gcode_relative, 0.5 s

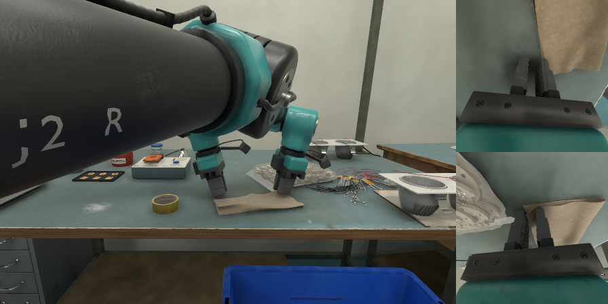R 838 -82 22, -7 18 -98, -69 -72 -8, 15. L 730 63 23, 7 -28 -96, -91 -41 6, 15. Camera 223 -285 277, 82 52 -23, 53 -85 1

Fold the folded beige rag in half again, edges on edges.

T1 G91 G1 X1.4 Y1.5 Z20.4
T2 G91 G1 X5.6 Y0.7 Z17.1
